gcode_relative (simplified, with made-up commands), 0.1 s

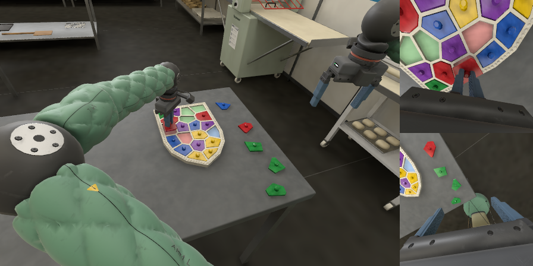R 639 68 306, 0 0 -100, 0 -100 0, 110. L 812 548 54, 0 0 -100, -89 45 0, 13. Base. Camera 178 482 615, 72 -7 -69, -3 -100 8

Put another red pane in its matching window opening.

T1 G91 G1 X-0.4 Y0.1 Z0.2
T2 G91 G1 X-0.2 Y0.9 Z-3.8 A0.0 B0.0 C0.0 S8.9
